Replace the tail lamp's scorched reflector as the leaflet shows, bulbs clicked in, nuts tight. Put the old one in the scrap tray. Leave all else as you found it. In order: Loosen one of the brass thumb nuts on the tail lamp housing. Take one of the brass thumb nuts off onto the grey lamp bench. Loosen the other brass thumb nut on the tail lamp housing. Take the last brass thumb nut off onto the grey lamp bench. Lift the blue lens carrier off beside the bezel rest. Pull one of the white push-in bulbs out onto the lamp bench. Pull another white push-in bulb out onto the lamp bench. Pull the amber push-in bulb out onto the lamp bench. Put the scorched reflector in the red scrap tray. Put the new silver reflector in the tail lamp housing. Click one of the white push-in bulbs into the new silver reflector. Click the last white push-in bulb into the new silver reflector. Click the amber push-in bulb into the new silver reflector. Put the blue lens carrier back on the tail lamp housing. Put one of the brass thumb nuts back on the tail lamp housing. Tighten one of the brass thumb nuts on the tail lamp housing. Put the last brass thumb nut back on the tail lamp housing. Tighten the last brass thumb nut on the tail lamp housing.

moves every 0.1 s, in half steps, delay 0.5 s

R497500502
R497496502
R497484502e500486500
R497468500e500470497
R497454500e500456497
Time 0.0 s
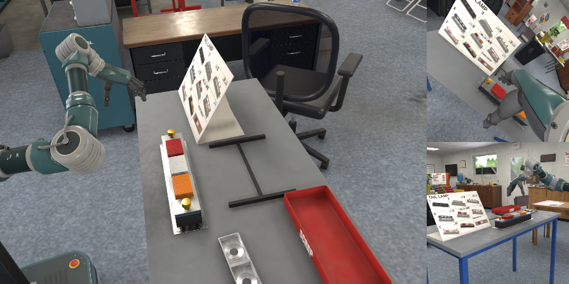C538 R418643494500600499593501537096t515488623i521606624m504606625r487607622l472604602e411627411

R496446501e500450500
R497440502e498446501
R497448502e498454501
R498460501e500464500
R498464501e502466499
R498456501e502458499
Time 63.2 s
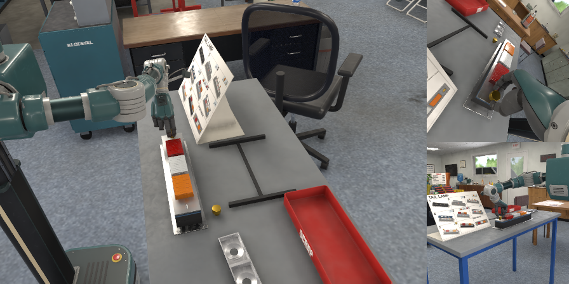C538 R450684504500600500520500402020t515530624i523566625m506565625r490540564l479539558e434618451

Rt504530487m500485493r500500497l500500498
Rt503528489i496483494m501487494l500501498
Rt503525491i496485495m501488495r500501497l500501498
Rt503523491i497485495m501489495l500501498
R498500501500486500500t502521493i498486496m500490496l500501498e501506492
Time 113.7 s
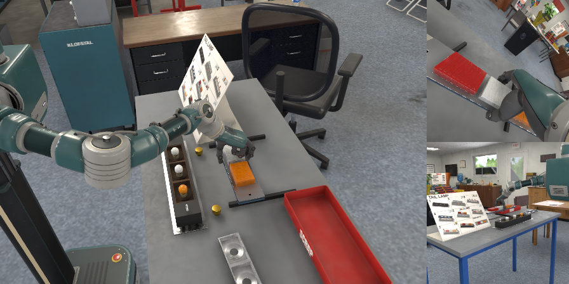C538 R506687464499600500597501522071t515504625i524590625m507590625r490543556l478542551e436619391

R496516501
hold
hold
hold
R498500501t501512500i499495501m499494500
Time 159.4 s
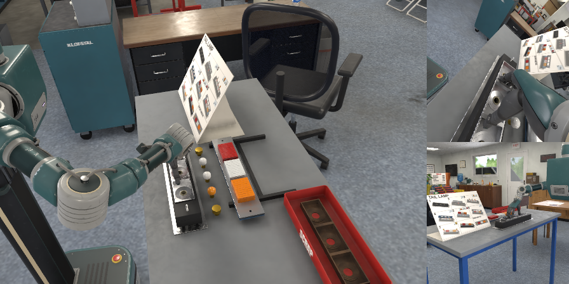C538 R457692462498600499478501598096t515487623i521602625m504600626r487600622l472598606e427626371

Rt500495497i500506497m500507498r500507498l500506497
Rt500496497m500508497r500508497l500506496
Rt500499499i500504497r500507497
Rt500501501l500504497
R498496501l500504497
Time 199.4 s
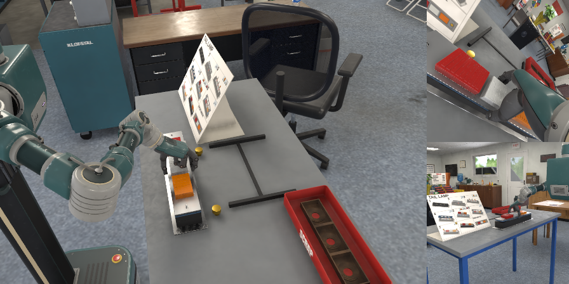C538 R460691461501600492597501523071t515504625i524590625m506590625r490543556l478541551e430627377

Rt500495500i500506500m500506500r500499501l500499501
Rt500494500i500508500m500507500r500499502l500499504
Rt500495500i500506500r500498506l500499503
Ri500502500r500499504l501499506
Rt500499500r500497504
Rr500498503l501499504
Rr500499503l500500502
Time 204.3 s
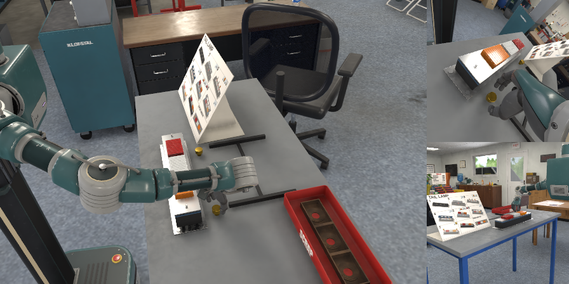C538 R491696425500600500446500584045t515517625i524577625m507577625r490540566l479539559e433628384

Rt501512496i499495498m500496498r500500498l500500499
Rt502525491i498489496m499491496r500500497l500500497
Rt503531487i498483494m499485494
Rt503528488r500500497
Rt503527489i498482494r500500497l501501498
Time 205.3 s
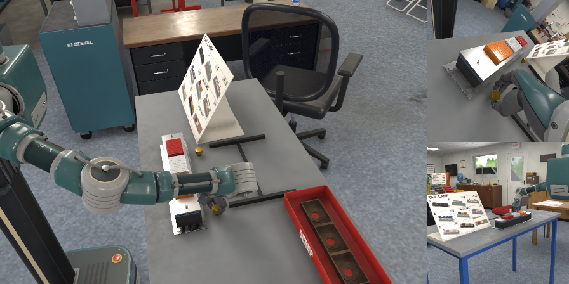C538 R491699426500600500446500584019t515532623i525566625m506566624r490540562l479540556e433630384

R491416501t504525490i497485495m499488495r500501498l500501498e497458478
R486424498500498500500t504528488i497483494m499486494r500501498
R479446495500474500500t504530487i497482494m499485494
R475468496500448500500m500486494r499501499
R471486496500428503500r499502499
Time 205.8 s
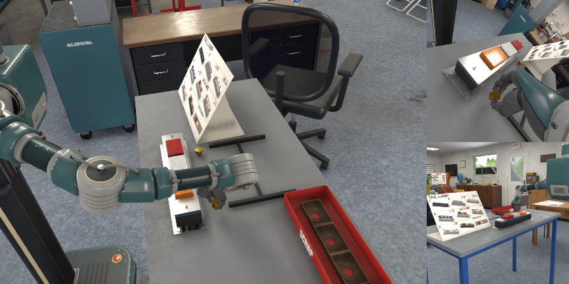C538 R491688425500600500446500584020t515531623i524566625m506565624r490541558l479541553e432625381

R465492495500420503500
R460496492498416501500e513488525
R459498490500416500500e509486516
R459498490500418500500e505474507
R457498491498418501500e505462504
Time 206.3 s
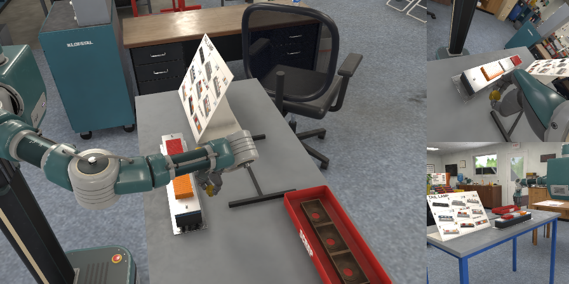C538 R486676424501600500424500565019t515531623i524566625m506565624r490542556l478542551e434619381

R457500491498418501500e500458497
R457500491498418501500e502456496
R465506493498432501500e499470496
R474510494498450501500e499486496
R486512498500474500500
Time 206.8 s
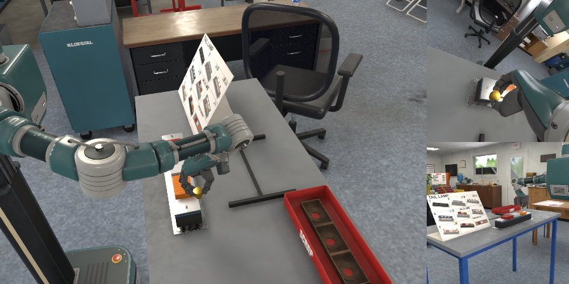C538 R476675421500600500400500492019t515531623i524566625m506565624r490543556l478542551e435613383

R493506500500490500500
hold
hold
hold
hold
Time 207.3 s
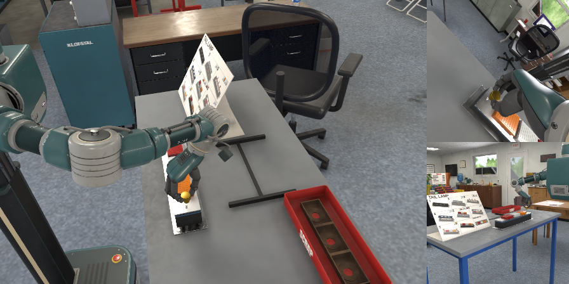C538 R470678419500600500414500449019t515531623i524566625m506565624r490543556l478542551e435607381

R500504503
R498510504
R498512504
R497512502
R498510501
R498510501
hold
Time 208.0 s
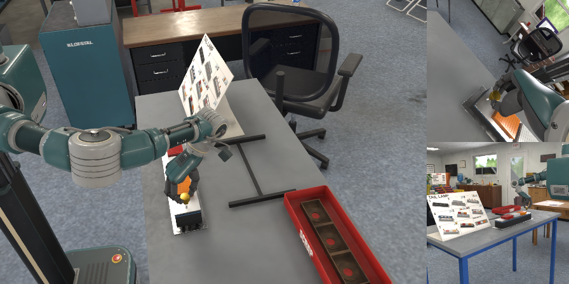C538 R470678419500600500414500449019t515531623i524566625m506565624r490543556l478542551e435608382

R497502502
hold
Rt503529488
hold
hold
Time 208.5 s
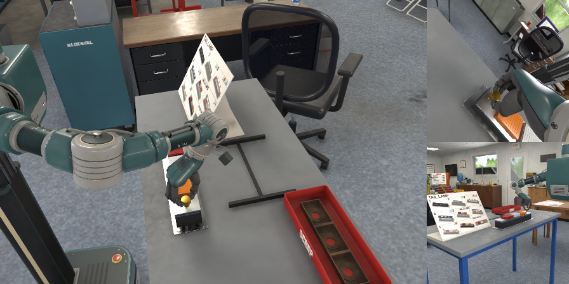C538 R470681419500600500414500449019t515531623i524566625m506565624r490543556l478542551e435609382

R498502501
R498504501
R497504502
R497502502500526500500
R498500501500570500500e494512487
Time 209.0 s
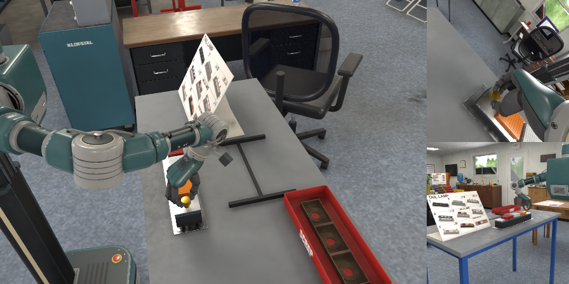C538 R470682419500600500414500449019t515531623i524565625m506565624r490543556l478542551e435609382

R497500500500606500500
R497500500502618499500e473516451
R496500498502620499500
R494500499500620497500e453506426
R494500499500622500500
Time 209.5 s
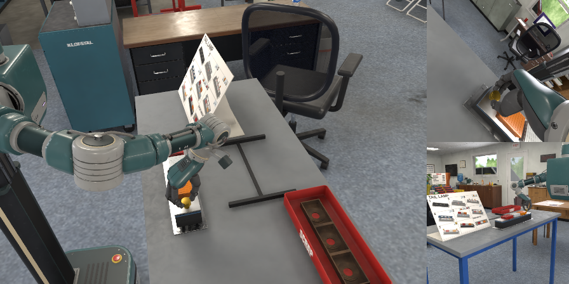C538 R470682419500600500405500467019t515531623i524565625m506565624r490543556l478542551e435611381

R497500500500622500500e433496418
R497500500502622499500t506530488
R494500499500620497500
R494500499500614497500e423484432
R496500501499604498500
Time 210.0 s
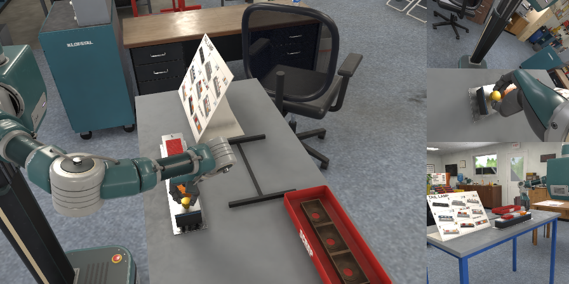C538 R470682419500600500424500565019t513530624i524564625m506564624r490543556l478542551e425613366

R496500501499594498500e449474462
R496500501499582498500
R496500501499572498500
R496500501499566498500
R496500501499566498500
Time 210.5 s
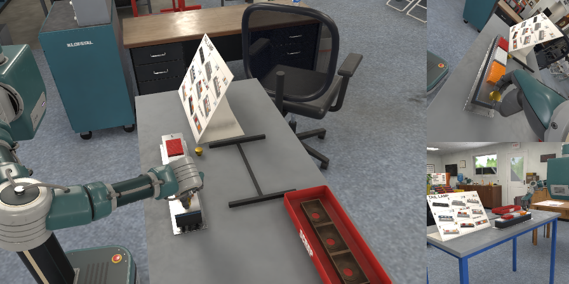C538 R470682419499600500521500598019t514530624i524565625m506564624r490543556l478542551e407610348

R496500501499568498500
R496500501499570498500
R497500502499570498500
R497500502500578500500
R498500501500592500500
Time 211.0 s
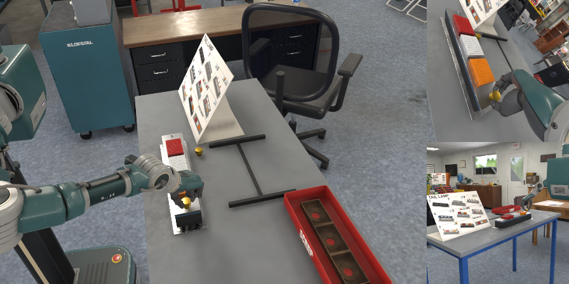C538 R469682419500600500573500568019t514531624i524565625m506564624r490543556l478542551e401606344

R500500503500604500500
R500500503500614500500
R500500503500620500500e585516572
R500500503500622500500
R500500503498622501500t506531487
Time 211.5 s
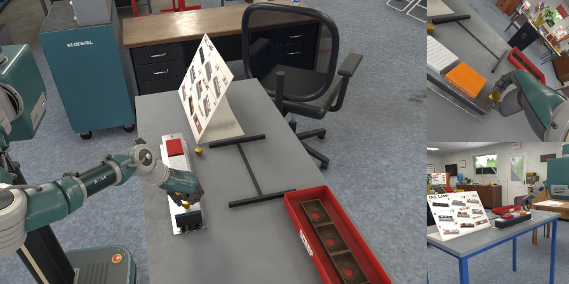C538 R469682419500600500599500515019t515530624i524565625m506564624r490543556l478542551e404610346

R500500503498622501500e565524582
R500500503498622501500e559498581
R500500503501622502500e552462574
R501500502501604502500e540450560
R501500502500562500500
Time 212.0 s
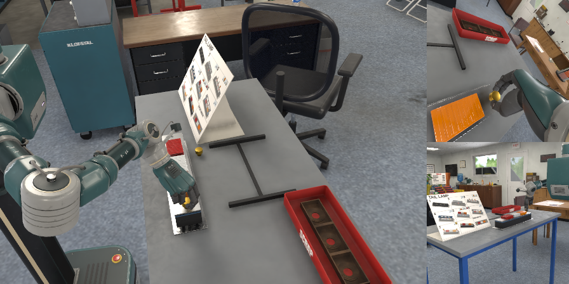C538 R469683419500600501565500424019t514530624i524564625m506564624r490543556l478542551e423615363

R498498501500524500500
hold
hold
Rt506527490i498485495m500489495
R500498503501492502500t502512497i499494498m500495498
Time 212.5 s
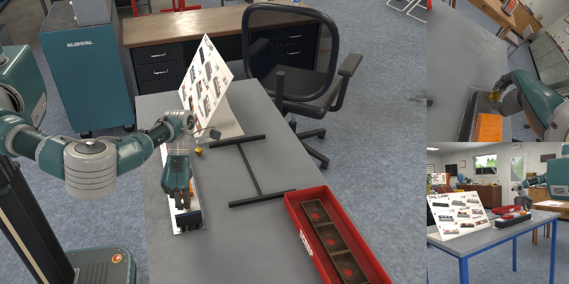C538 R469683419501600499482499402019t514530624i524564625m506564624r490543556l478542551e433610379

R501498502501454502500t500499500i500501500m500501500
R501496502501410502500t500499500e484450474
R500496500500384500500t500499500i500502500m500502500
R498498501500378500500t500499500i500502500m500502500
R496500501500378500500t500496499i500505500m500504500r500500501
R494500499500378500500t500492499i500506500m500507500r500499502l500499504
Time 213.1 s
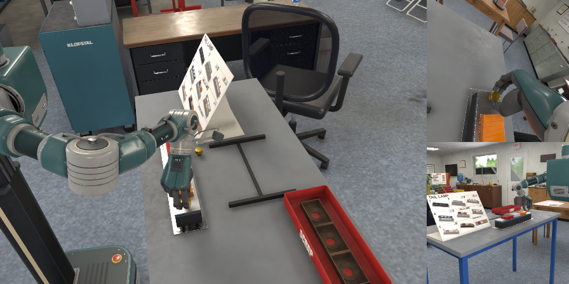C538 R469682419500600500484500401020t514529624i524565625m506564624r490543556l478542551e433609378

R496498501500378500500t500492500m500505501r500498506l500499503e420492410
R496500501500380500500t500496501r500499504l501498506
R497498502500386500500t500500501m500501501r500499506l501499504
R496502501500392500500r500499505l500500503e427500444
R498498501500406500500r500498503l500500502
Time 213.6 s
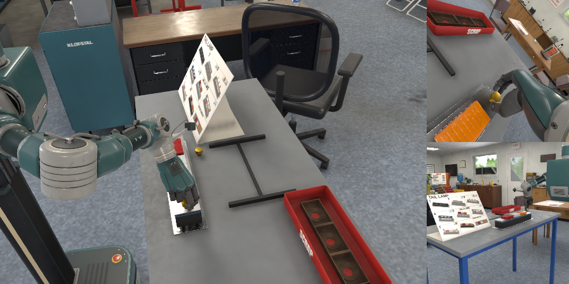C538 R470682419500600500574500432029t515524624i524569625m506568624r490543556l478542551e422602362

R500498500502424499500r500500502
R498498501503436500500r500500501e485478493
R497500500501440502500l501500501
R500498500500442500500e503482505
R500498500500446500500e499508498
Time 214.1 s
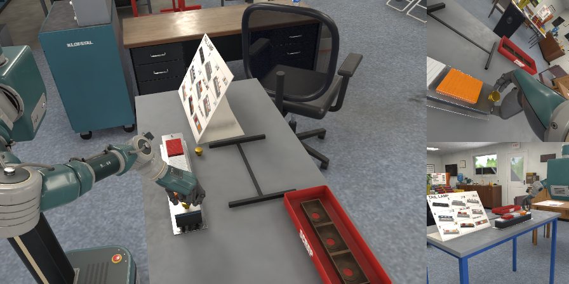C538 R469683419499600499597501523038t515520625i524573625m506573625r490540564l478540558e405600347

R498500501500446500500e498532494
R497498502500446500500
R497498502500444500500e502546496
R497498502500434500500
R497500502501420502500
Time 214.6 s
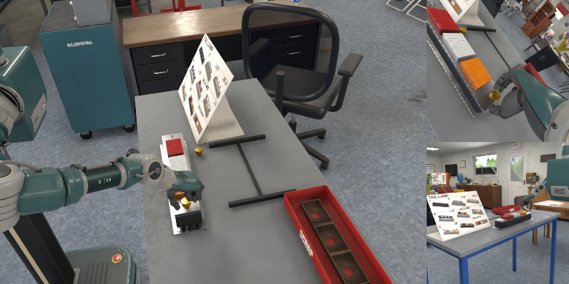C538 R469682418500600499571501570038t515520625i524573625m506573625r490540566l479539559e404597347

R498498504503408500500
R499500506501396502500e564518550
R500500503500384500500
R501498504500378500500e580506579
R500500503500378500500
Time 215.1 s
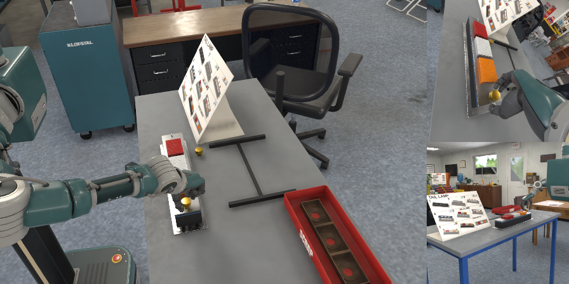C538 R469682418500600499528501596038t515520625i524573625m506573625r490540566l479539559e407606348

R500498503497378500500
R497498502497378500500e560498585
R497498502497378500500
R498498501497378500500e538486568
R498500501497378500500
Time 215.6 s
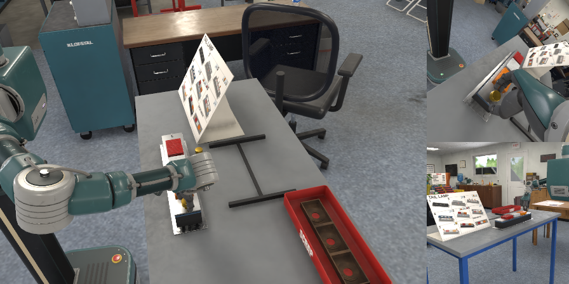C538 R470683419500600501439499579038t515520625i524573625m506573625r490540566l479540559e424610364

R498498501496392498500
R498498501496434498500
R500498500496474498500
Re504494509
Rt500505500i500498501m500496500
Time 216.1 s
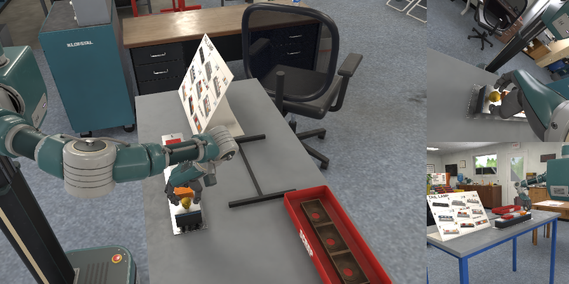C538 R470683419499600502401500487038t515520625i524573625m506573625r490540566l479540559e434608381

Rt500510500i500492501m500490500
Rt500503499i500499500m500499499
Rt501513497i499494498m500494498r500500499l500500499
Rt502524492i499489496m500489495r500500497l500500497
Rt504535486i498482494m500482493
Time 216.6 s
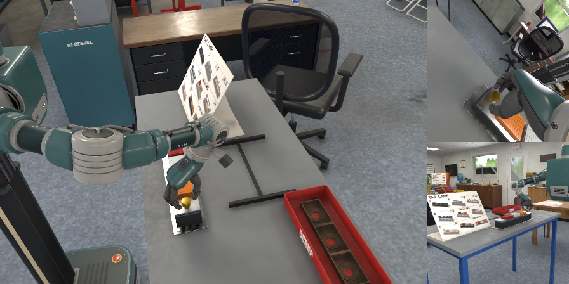C538 R470683419500600500414500449038t515520625i524573625m506573625r490540566l479540559e436606383

Ri498484496r500500497
Rt504531487i498485496r500500497l501501498
Rl501501498
Rr500500497l501501498
R497500500500514500500r500501497l500500498
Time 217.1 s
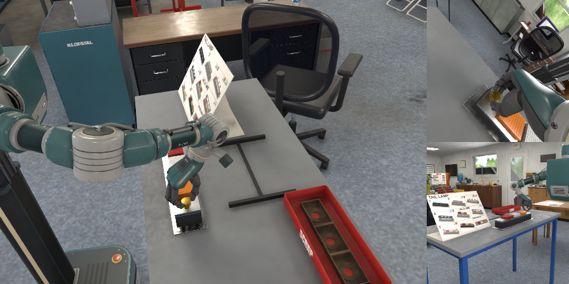C538 R470683419500600500414500449020t515530623i524566624m506565624r490540564l479540558e436606384

R497500500500556500500
R497500500502596499500r500501497l500500498e487516470
R496502498502616499500
R496502498502620499500e469512441
R496502498500622500500t506532486r500501499l500501499
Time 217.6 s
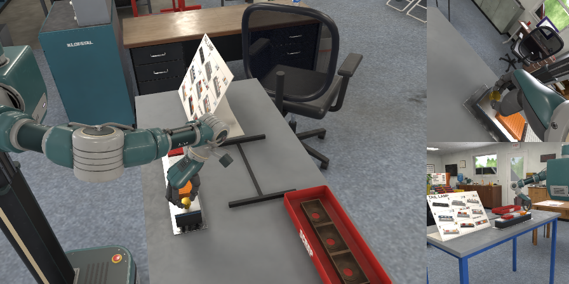C538 R470682419500600500414500450019t515531624i524565625m507565624r490540560l479541554e436607383

R497502500500622500500e449506424
R497502500500622500500
R494502499502624499500r499501499e427494414
R494502499500624497500
R496502501500620497500
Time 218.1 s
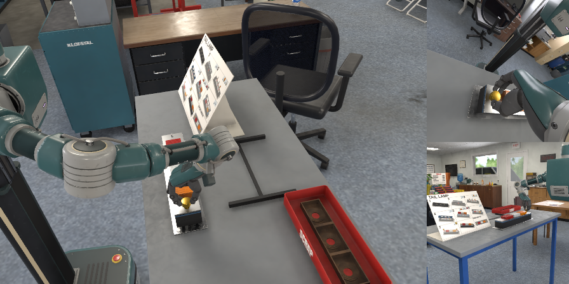C538 R470682419500600500405500531019t514531624i524564625m507565624r490541557l479541552e429610372

R496502501502608499500
R497502500500596500500e448472464
R497502500499584498500
R497502502499574498500
R497502502499564498500
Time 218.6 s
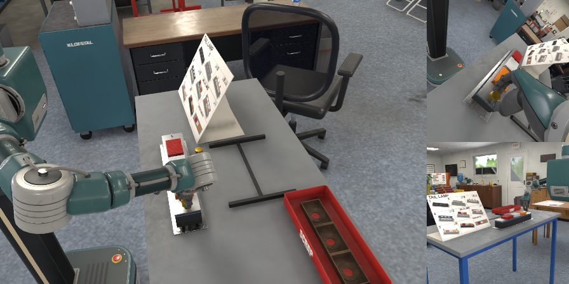C538 R470682418500600500480500598019t514531624i524565625m507566624r490542556l478542551e412608352

R497502502499560498500
R497502502499560498500e486512490
R497502502499564498500e489534491
R498502501500566500500
R500502503499568498500
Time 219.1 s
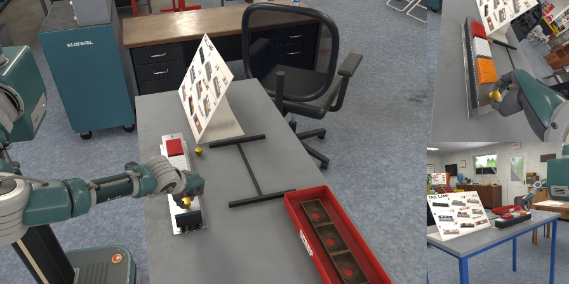C538 R469682418499600500557500582019t515531624i524565625m507565624r490542556l478542551e403602346

R500502503499580498500
R500502503499594498500
R501502504499606498500
R501500504500616500500e580512561
R502500503500620500500
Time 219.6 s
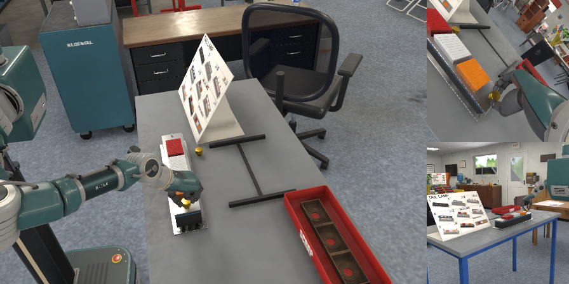C538 R469682419499600501589500546019t516531624i524565625m507565624r490542556l478542551e402606345

R502502503498622501500e585514587
R502502503498622501500
R502500503498622501500t506532486i497486495m499486495r500501500
R502502503498622501500e552508574
R501502502498622501500e548476576
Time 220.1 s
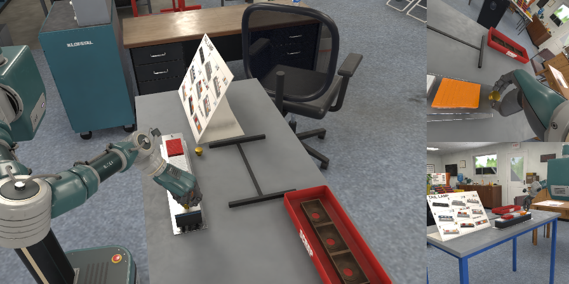C538 R469683419500600501588501453019t515530624i524565625m507564624r490542556l478542551e417610356

R501500502498596501500e535460556
R501500502498552501500
R500500500500516500500
hold
hold
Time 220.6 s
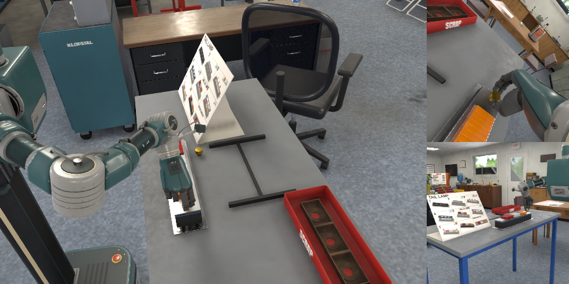C538 R469683419500600501514501401019t515530624i524564625m506564624r490543556l478542551e432612375

Rt504517495i499493498m500492497e502494503
R501498502500492500500t499500500i500499500m500499500
R501498502500454500500t500499500i500501500m500501500e495464493
R498498501500410500500t500499500i500502500m500502500
R497498502500382500500t501499500i500503500m500502500
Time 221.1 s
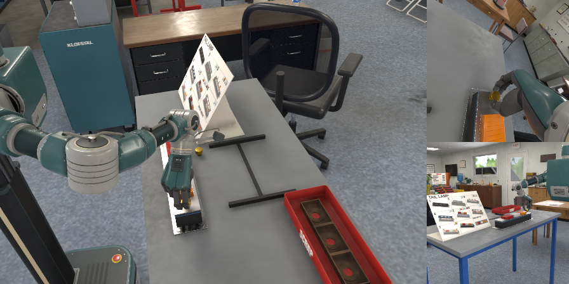C538 R469683419500600500481500402019t515530624i523565625m506564625r490543556l478542551e434609379

R494498502498378501500t500499500i500503500m500502500
R494498502498378501500t500492499i500507500m500507500r500498503l500499501
R494500502498378501500t500492499i500505500m500506500r500499503l501497503e434490417
R496500501500376500500t500493500r500498506l501498505
R496498501500376500500t500498500r500500504l500499503
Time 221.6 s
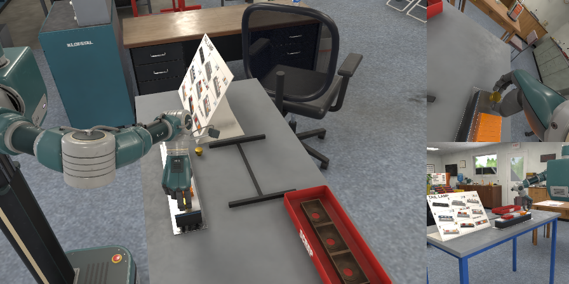C538 R470683419500600500530500405025t515527624i524567625m506567625r490543556l478542551e431603374

R494498499500378500500t500501501r500499503l500500502
R496500501500384500500r500500502l500500502e428490446
R498500501502402499500r500500502
R501498502502424499500r500500502e476476487
R498498501502438499500r500500502l501500502
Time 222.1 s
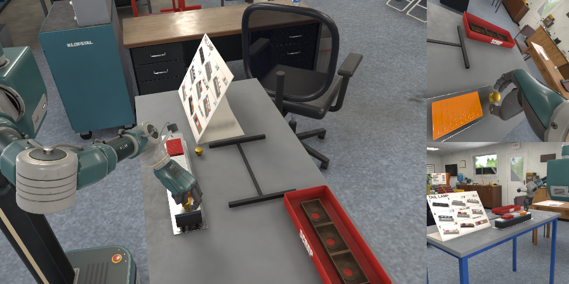C538 R469683419499600500595501468039t515519624i524573625m506573625r490541561l479539555e414601354

R498498501500442500500
R498500501500444500500
R501498502500448500500r500499501l500500501e499504498
R498498501502448499500e493536490
R496500501500448500500e495550489
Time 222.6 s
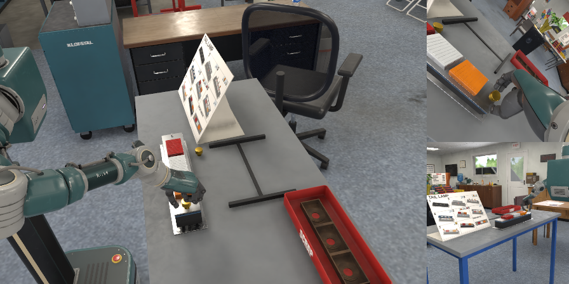C538 R469683419499600499587501549038t515520625i524573625m506573625r490541564l478539558e404597347

R497498502500446500500
R497500502500436500500
R498498504500422500500
R500498503501408502500
R500498503501394502500
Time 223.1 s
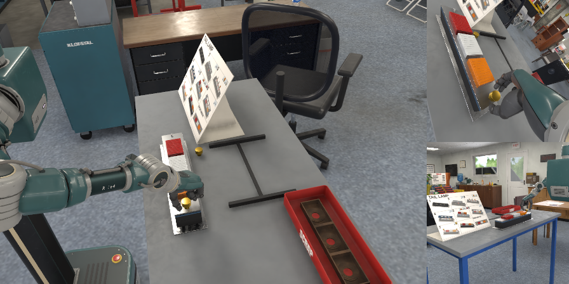C538 R469683418500600500556500583038t515520625i524573625m506573625r490540566l479539560e404600347

R500500503500384500500e575520565
R498500504500380500500
R498498504500378500500e577506585
R497500502498378501500
R500498503497378500500e562496588
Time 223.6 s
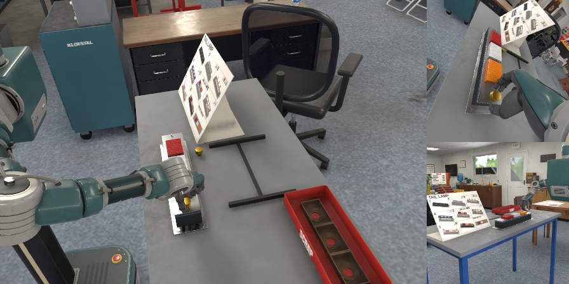C538 R470683418500600500486500599038t515520625i524573625m506573625r490540566l479539560e413607353

R500498503497378500500
R500498503496378498500e539488570
R498500501496378498500
R500498500496392498500
R499498498497432500500
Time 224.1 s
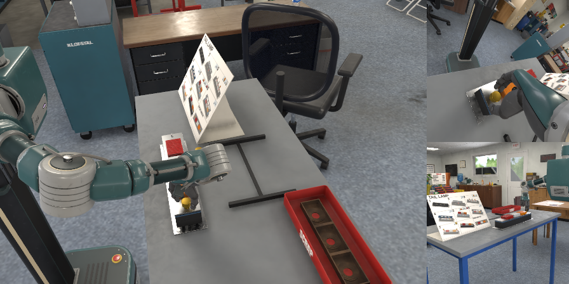C538 R470683419500600501408499538038t515520625i524573625m506573625r490540566l479539560e430609372

Re506492513
hold
Rt500504500i500497500m501496500
Rt500510500i500492500m500491500
Rt500503499i500500501m500499500
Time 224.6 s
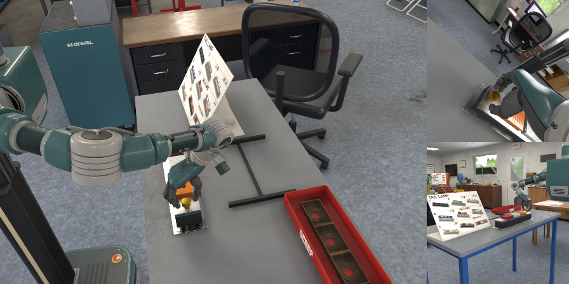C538 R470683419499600501413500451038t515520625i524573625m506573625r490540566l479539560e435607383

Rt501512497i499495499m500495498r500500498l500500499
Rt500502500i500498500m500497500r500501500l501500500
Rt500497501i500495500r500500501
Ri501500501m500502501r500500501
Rt501512497i500496499m500496498r500500499l500500499
